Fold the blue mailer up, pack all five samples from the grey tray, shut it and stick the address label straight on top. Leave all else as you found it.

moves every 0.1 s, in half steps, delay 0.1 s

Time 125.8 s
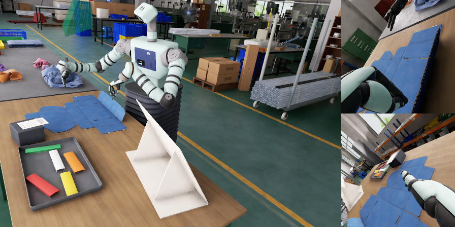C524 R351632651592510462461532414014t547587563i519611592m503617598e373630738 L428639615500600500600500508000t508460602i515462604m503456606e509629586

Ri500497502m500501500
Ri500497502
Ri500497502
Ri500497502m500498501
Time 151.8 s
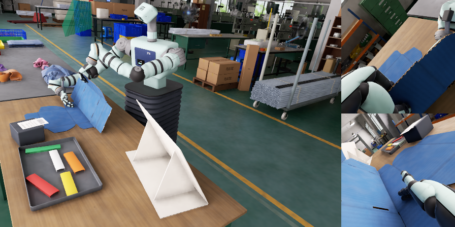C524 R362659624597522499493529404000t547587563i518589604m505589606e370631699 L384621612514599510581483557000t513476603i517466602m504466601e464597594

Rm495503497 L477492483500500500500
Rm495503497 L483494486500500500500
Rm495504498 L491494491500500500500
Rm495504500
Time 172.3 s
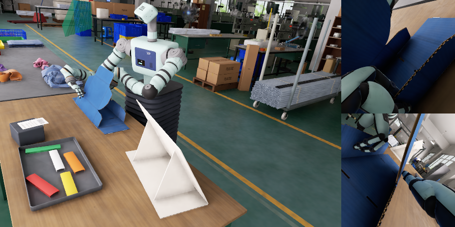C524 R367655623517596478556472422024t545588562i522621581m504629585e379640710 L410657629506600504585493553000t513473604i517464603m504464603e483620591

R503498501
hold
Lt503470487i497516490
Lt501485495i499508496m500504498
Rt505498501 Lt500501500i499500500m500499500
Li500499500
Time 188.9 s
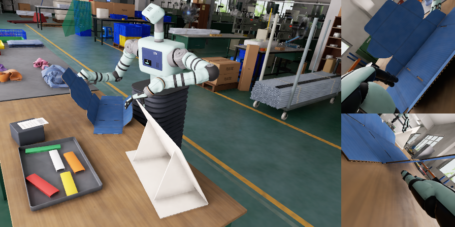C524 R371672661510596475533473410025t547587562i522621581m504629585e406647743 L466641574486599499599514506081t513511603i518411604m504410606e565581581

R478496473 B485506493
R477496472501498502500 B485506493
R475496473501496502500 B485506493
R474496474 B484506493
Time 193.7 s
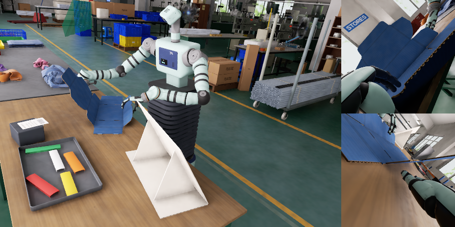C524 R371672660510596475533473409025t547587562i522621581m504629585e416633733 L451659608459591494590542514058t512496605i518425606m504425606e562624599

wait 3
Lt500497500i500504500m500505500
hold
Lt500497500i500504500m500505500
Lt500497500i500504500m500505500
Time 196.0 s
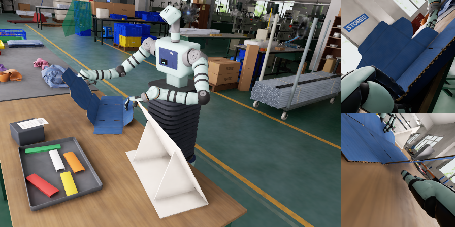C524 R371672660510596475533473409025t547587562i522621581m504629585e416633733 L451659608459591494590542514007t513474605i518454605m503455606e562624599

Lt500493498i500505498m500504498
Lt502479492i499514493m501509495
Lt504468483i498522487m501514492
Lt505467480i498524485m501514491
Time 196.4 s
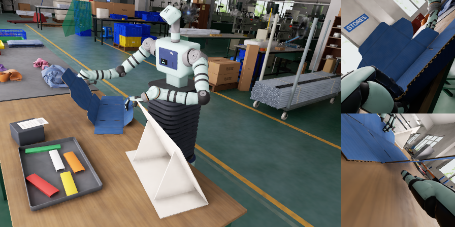C524 R371672660510596475533473409025t547587562i522621581m504629585e416633733 L451658608459591494590542513000t513469603i517457605m503457605e562624599

Lm501515492
Lt505468481
hold
Lm501515491
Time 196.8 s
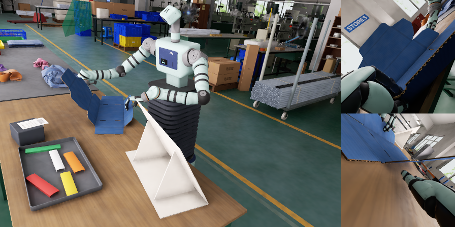C524 R371672660510596475533473409025t547587562i522621581m504629585e416633733 L451658608458591494590542513000t513468603i517458604m503457605e562624599

hold
L500500500502498495500
L496498500503498489500
L489494497504500482500
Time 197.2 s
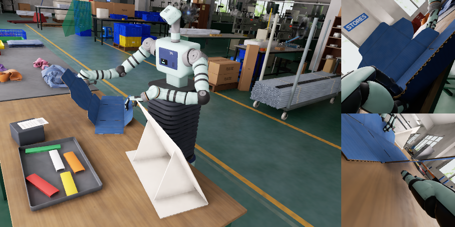C524 R371672660510596475533473409025t547587562i522621581m504629585e416633733 L450658608460592494590540514000t513468603i517458604m504457605e561624598

L484492495504500475500
L481494495504500470500
L481494495506500469500
L481494495506500469500
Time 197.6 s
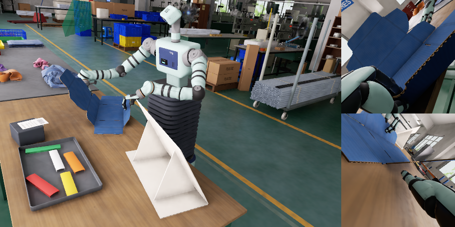C524 R371672660510596475533473409025t547587562i522621581m504629585e416633733 L447657607478597497596522515000t513469603i517459604m504458605e552617594

L482494492504500470500
L479494491504500470500
L479494491504500470500t504467480i498521487m501512492
L478494494504500470500
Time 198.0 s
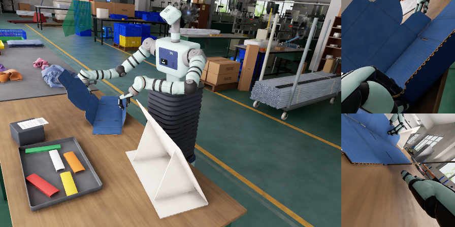C524 R371672660510596475533473409025t547587562i522621581m504629585e416633733 L443656606500600500599500515000t513469603i517460604m504459604e540608591

L479494496504500470500
L479494496503500473500
L480494493503500473500
L483496494504500475500
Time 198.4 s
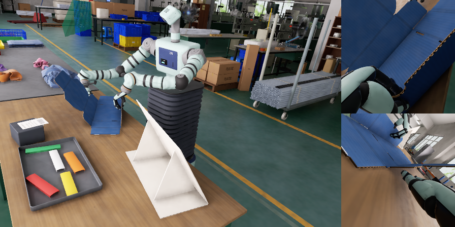C524 R371672660510596475533473409025t547587562i522621581m504629585e416633733 L439656604522597504596478515000t513469603i517460604m503459604e526602593

L489498497503500480500
L495498498500500488500
hold
hold
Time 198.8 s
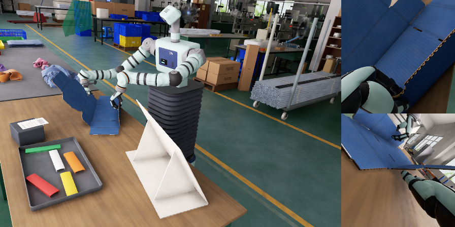C524 R371672660510596475533473409025t547587562i522621581m504629585e416633733 L437655603534594505593465514000t513469603i517460604m503459604e517599596

hold
hold
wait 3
L505502502497498504500
L507508501498498508500i498520488m502511494
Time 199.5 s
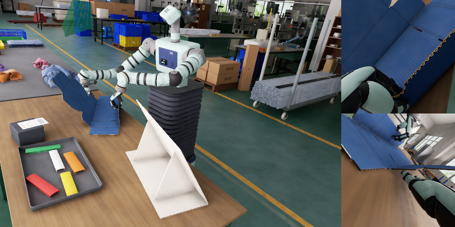C524 R371672660510596475533473410025t547587562i522621581m504629585e416633733 L437655604533594505593466514000t513469603i517460604m503459604e517599596

L510510501499500510500
R504496500 L510512501499500510500
R510498497 L507514501
R517500497497502499500 Lt505465479i498520487
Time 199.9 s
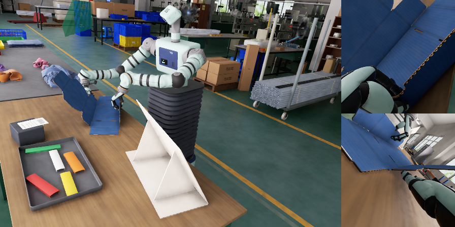C524 R372671661510596474533473410025t547587562i522621581m504629585e416633733 L437656604526597503595474515000t513470603i517461603m503460604e521601595

R523496501
R527492503499504498500
R528486505499504498500 L506514499500500500500
R528484505499504498500
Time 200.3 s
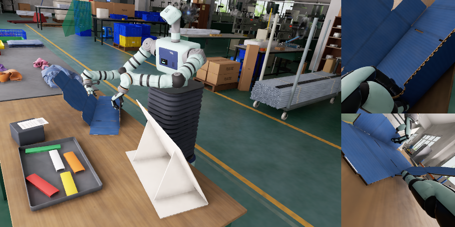C524 R377671661510596473530471409025t547587562i522621581m504629585e420637736 L437656604526597503595474515000t513470604i517461603m503460604e521601595

R528482505500504500500
R529482502500506500500
R530484499499506498500i501500500
R530486497499506498500i502500500
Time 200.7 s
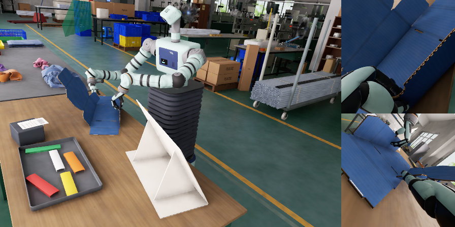C524 R383668662509596473526471408024t547587562i521620582m504629585e424640742 L437656604525597503596475515000t513470604i517461603m503460604e521601595

R529486495500508500500
R531484494500512500500
R532484491500512500500i503501499
R529486491503512501500i503501498
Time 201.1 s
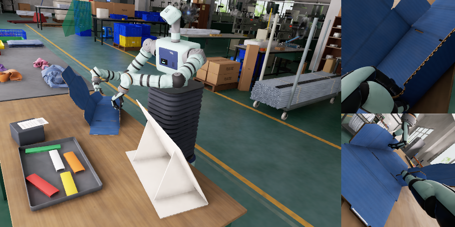C524 R389665661507596472518471406024t547587562i522619583m504629585e428644745 L437656604525597503596475515000t513470604i517461603m503460604e521601595

R522490490503510501500
R516492491500506500500i502501498
R510494494
Ri501501499
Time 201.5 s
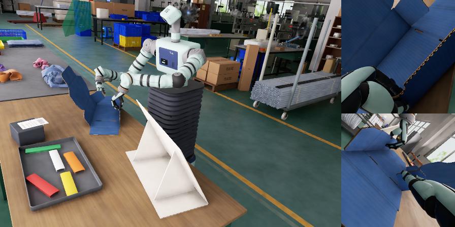C524 R393663660505596473512472405024t547587562i523620582m504629585e431646746 L437656604525597503596475515000t513470604i517461603m503460604e521601595

hold
Ri500501499
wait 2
Ri500501499
R501498497
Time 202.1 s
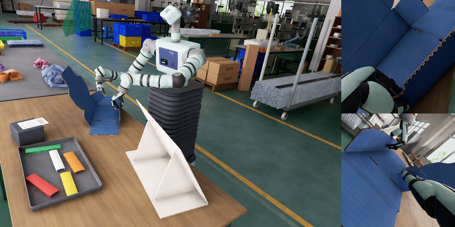C524 R393663660505596472512472405024t547587562i523620582m504629585e431646747 L437656604525597503596475515000t513470604i517461603m503460604e521601595

Ri500501499
Ri500501499
hold
hold
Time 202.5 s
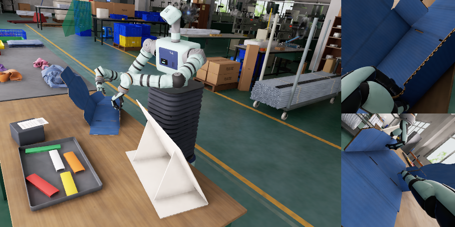C524 R393663659505596472512472405024t547587562i523620581m504629585e431646746 L437656604525597503596475515000t513470604i517461603m503460604e521601595

R509494491503506501500i500501499
R515488485504512500500
R520484482504516500500m500500501e515508487
R522482478504518500500i500499501e518510483
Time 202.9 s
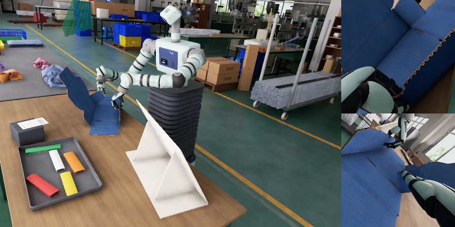C524 R395662658503597474506474404024t547587562i523621580m503628587e432646746 L437656604525597503596475515000t513470604i517461603m503460604e521601595

R519484473505518502500m500502498
R516486468507516501500m501499500
R513486465507512501500m501499501 L504512500
R508488466507510501500m501502498
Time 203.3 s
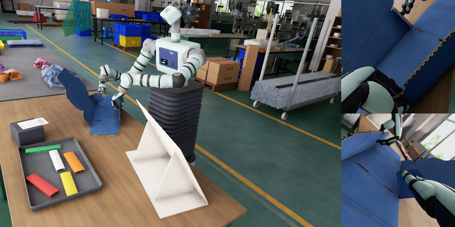C524 R399659652500598479493479403023t547587562i523620581m503626588e435648741 L437656604525597503596475515000t513470604i517461603m503460604e521601595

R503494473506508499500m501504495
R502498483504504500500m500504495
Rm500504495
R501498497m500502498
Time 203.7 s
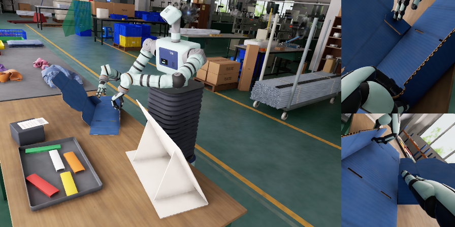C524 R400658647499598482489482402025t547587562i523620581m504629585e434647736 L437656604525597503596475515000t513470604i517461603m503460604e521601595

hold
Rm500499501
R499500503m500499501
R499500519500498500500
R497498540500496500500m500499501
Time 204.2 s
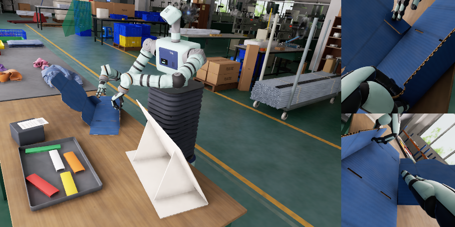C524 R400658647499598482489482402025t547587562i523620581m504631584e434647736 L437656604525597503596475515000t513470604i517461603m503460604e521601595

R497498559500492500500m499499500
R500500569502490499500m499499500e504504555
R515502567502492499500m500499501e517508555
R534502561500494500500
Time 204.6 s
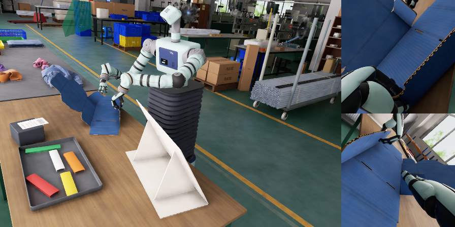C524 R399658659500598482494482402025t547587562i523620581m503629584e435647746 L437656604525597503596475515000t513470604i517461603m503460604e521601595

R551504554497496499500
R560508549
R561508548499496498500e553510550
R560508546497496499500e557510548
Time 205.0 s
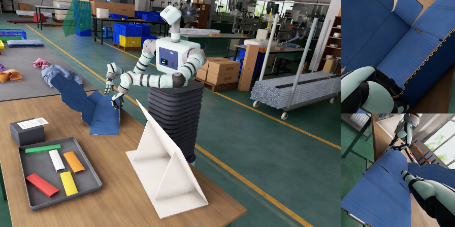C524 R409660672500598481497481402024t547587562i523620581m504629585e443650759 L437656604525597503596475515000t513470604i517461603m503460604e521601595

R565508539497498499500e561508544
R569508530497500499500e568506535
R574508521497502499500e576504529
R575510511497504499500e580504519
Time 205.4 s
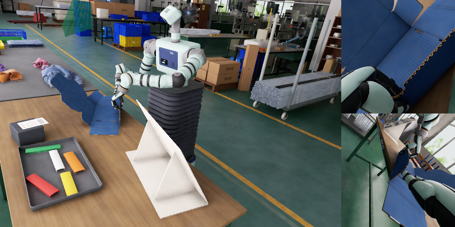C524 R423662681500598478498478402024t547587562i523620581m504629585e457652769 L437656604525597503596475515000t513470604i517461603m503460604e521601595

R565508489497502499500e564508496
R549506468497502499500
R530504460e505508476
R514500464e476504486
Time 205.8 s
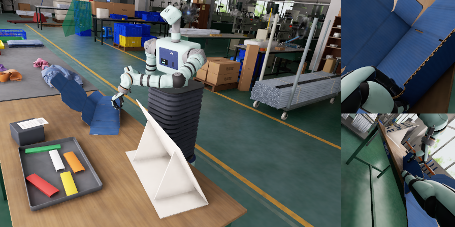C524 R437664679499597476495476403024t547587562i523620581m504629585e472653769 L437656604525597503596475515000t513470604i517461603m503460604e521601595

R505498481e478500494
Re492498498
R500498500
hold
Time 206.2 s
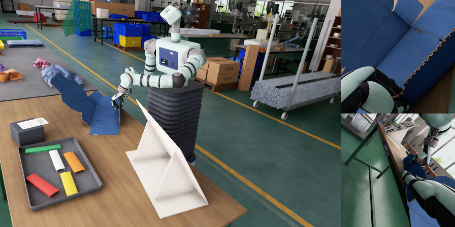C524 R439664674500597476495476403024t547587562i523620581m504629585e469654767 L437656604525597503596475515000t513470604i517461603m503460604e521601595

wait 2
Rt503498501i499499502
Rt515485509i498494507m500495505
Rt518461524i497482516m500487511
Rt502437537i496474519m500472517
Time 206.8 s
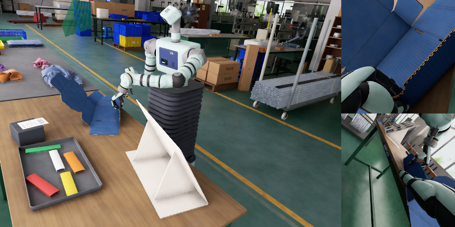C524 R439664674500597476495476403028t555581567i522617585m504626588e469654767 L437656604525597503596475515000t513470604i517461603m503460604e521601595

Rt467422535i497475516m500473514
Rt453435521m500478508
Rm500485504
Rt477482499
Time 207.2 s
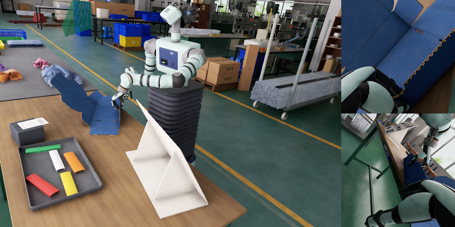C524 R439664674500597476495476403078t529503606i518591603m504597604e469654767 L437656604525597503596475515000t513470604i517461603m503460604e521601595

Rt490491498
R497490499501498497500t494505500i500494501m500493500
R492472498500494496500t497511500i500489501m500488500
R485454494501492493500t498513500i500488501m499489500
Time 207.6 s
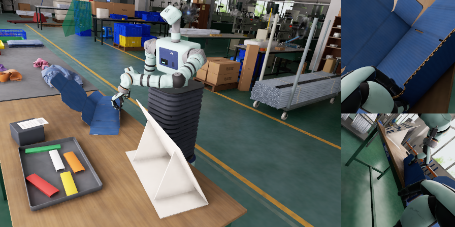C524 R438662674501597476496476403079t514495605i518586605m504587605e468654767 L437656604525597503596475515000t513470604i517461603m503460604e521601595

R483440494500490488500t499511500i500488500m499488500
R475438489499488487500t500511500i500488500m500488500e412488474
R469442481500486484500t500507500i500488500m500488500e406480468
R461452471503484480500t500507500i500495500m500493500e402472461
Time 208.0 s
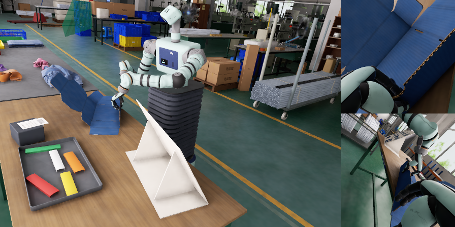C524 R434650672512596476502476403050t513509605i518570605m503572605e451652763 L437656604525597503596475515000t513470604i517461603m503460604e521601595

R452466460503484477500i500496500m500495500e409468452
R449474453503484477500t500504500i500498500m500499500e421466446
R448476451503484477500t501514498i499490499m500495499e431464442
R448482451503484477500t500502500i500497500m500498500e442464441
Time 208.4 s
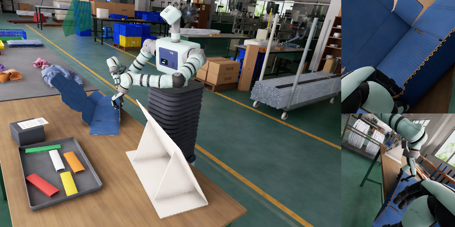C524 R423643663531593482511478403038t512514605i518565605m503566605e431645753 L437656604525597503596475515000t513470604i517461603m503460604e521601595

R449488453503484477500t500498500i500501500e450464439
R449492453504486479500e457462435
R448498451505486481500e461458430
R449506453505486484500e469456428
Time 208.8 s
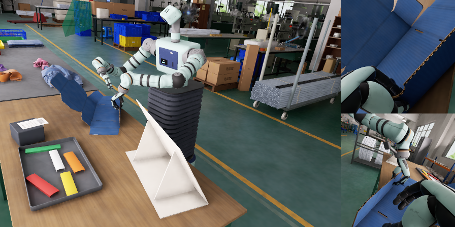C524 R412641653549587490519479404036t513515604i518564605m503564605e419636739 L437656604525597503596475515000t513470604i517461603m503460604e521601595

R447514454505488488500e477456426
R454526459504492491500
R466542464
R478546473501500502500
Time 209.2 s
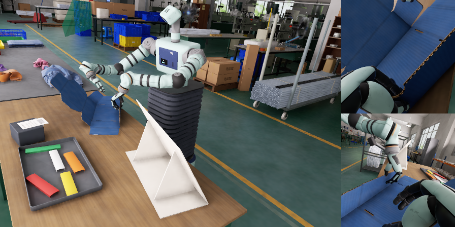C524 R401645643558581497525479406037t513515604i518564605m503564605e413627723 L437656604525597503596475515000t513470604i517461603m503460604e521601595

R487538482
R494524490
R500510496
hold
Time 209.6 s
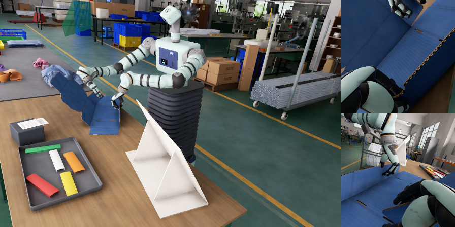C524 R398652640558582498525479406037t513515604i518564605m503564605e414624716 L437656604525597503596475515000t513470604i517461603m503460604e521601595

hold
hold
Rt500505500i500495500m500495500
hold
Ri500495500m500495500
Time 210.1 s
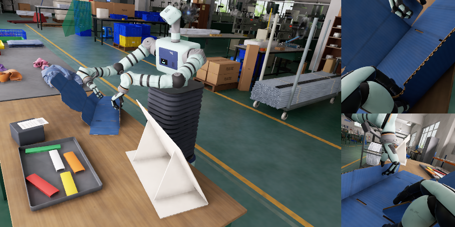C524 R398653640557582498525480405036t513515604i518564605m503564605e414624716 L437656604525597503596475515000t513470604i517461603m503460604e521601595

Rt500504500i500495500m500495500
Rt500504500i500495500m500495500
Rt500504500i500495500m500495500
Rt500504500i500495500m500494500
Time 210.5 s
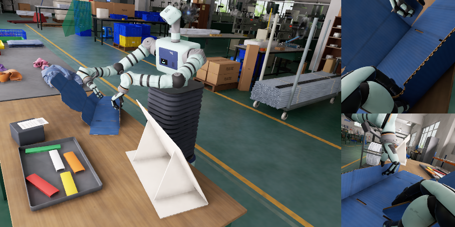C524 R398653640557582498525480405024t513521605i518557605m503557605e414624716 L437656604525597503596475515000t513470604i517461603m503460604e521601595

Rt500504500i500495500m500494500
Rt500504500i500495500m500494500
Rt500505500i500495500m500494500
Rt500505500i500494500m500494500
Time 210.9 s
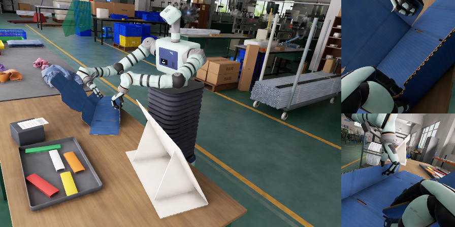C524 R398653640557582498525480405013t513525605i518551605m503550606e414624716 L437656604525597503596475515000t513470604i517461603m503460604e521601595

Rt500505500i500494500m500494500
Rt500505500i500494500m500495500
Rt500505498i500497498m500497498
Rt501515494i499492495m501494496
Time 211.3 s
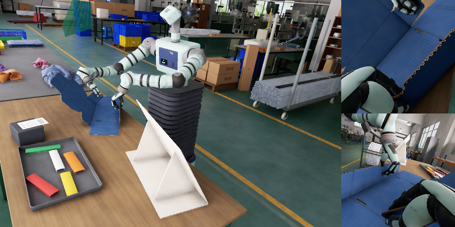C524 R398652640557582498525480405004t513529605i518545606m503545607e414624716 L437656604525597503596475515000t513470604i517461603m503460604e521601595

Rt503524489i499487492m501491494
Rt503524488i499487493m501489494
Rt504523489
hold
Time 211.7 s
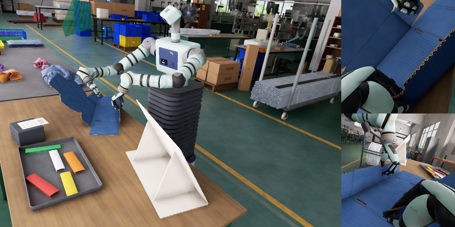C524 R398652640557582498525479405000t512532604i515541603m504545605e414624716 L437656604525597503596475515000t513470604i517461603m503460604e521601595

hold
Rm499489494
R503498498501502502500
R509498495501508506500
R515500494501514513500
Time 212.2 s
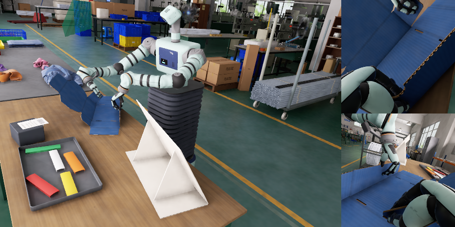C524 R398652640557582497525480405000t512532603i516541603m503545605e414624716 L437656604525597503596475515000t513470604i517461603m503460604e521601595

R520502491501518518500
R521504488502520520500
R518504487503522521500
R517506486505522520500
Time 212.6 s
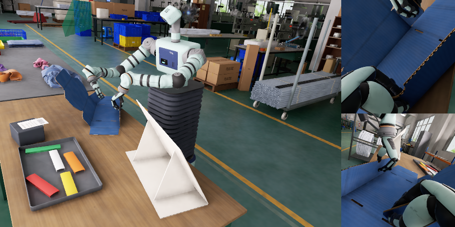C524 R402653638545589492515483403000t512533603i516542604m503545605e417631722 L437656604525597503596475515000t513470604i517461603m503460604e521601595

R516508484504522519500
R516510484505522520500
R515510485506522519500
R512510484508522518500
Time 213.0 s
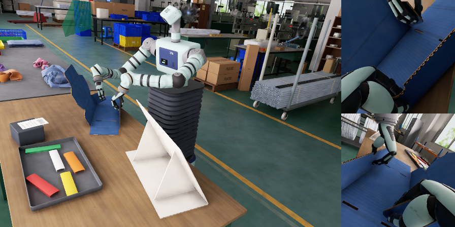C524 R405655634529595489501488401000t512533603i516542604m503544605e421635725 L437656604525597503596475515000t513470604i517461603m503460604e521601595

R511510482508522518500
R509512483510522517500
R508512486510522517500
R507510487510522517500t503522490m501492496
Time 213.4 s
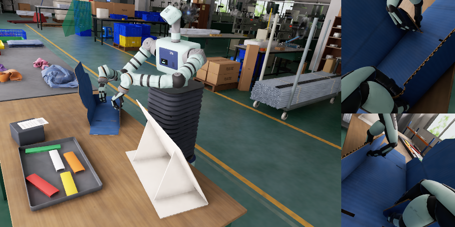C524 R407657631514599491486493401000t513533603i516542604m503544605e424637724 L437656604525597503596475515000t513470604i517461603m503460604e521601595

R504512486511522515500
R504510486510520513500
R501506490508516509500
R501504493506510506500
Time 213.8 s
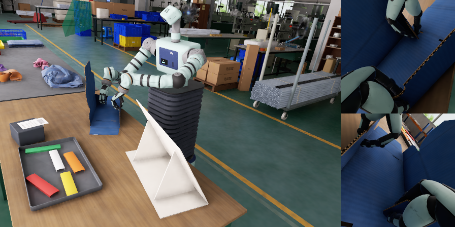C524 R408659628501600498470498405000t513533603i516542604m502543605e427638720 L437656604525597503596475515000t513470604i517461603m503460604e521601595

L504512500
hold
hold
L504504500
R498502501500498500500 L505498502501498497500
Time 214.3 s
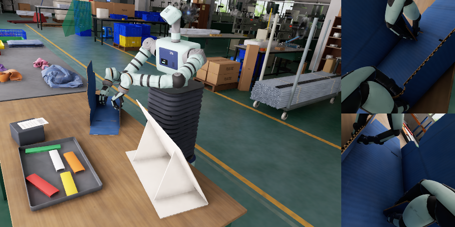C524 R408660627498600500466499406000t512533603i516542604m502543605e428638718 L437656604525597503596475515000t513470604i517461603m503460604e521601595

R493502504500492500500 L503496510502492499500
R486500508500486500500t502522490i500486493 L501498518500486500500
R480498509499480498500 L500498528499480498500t505465479m502511493
R473498508499476498500 L496496534501476497500
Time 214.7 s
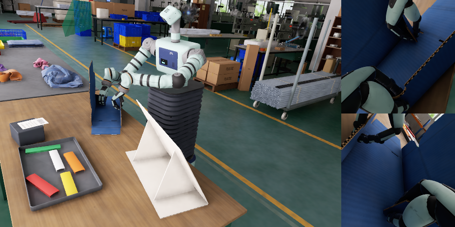C524 R407660627498600500471499404000t513532604i516542604m502543604e427638719 L437656606525597505595475520000t513470604i517461603m502460604e521601594

R470498508500474500500t501522490i498488494 L493496536501474497500
R472498507500472500500 L491498537499472498500
R475498505500472500500 L490500535500472500500
R477498504500472500500 L491498533502474499500
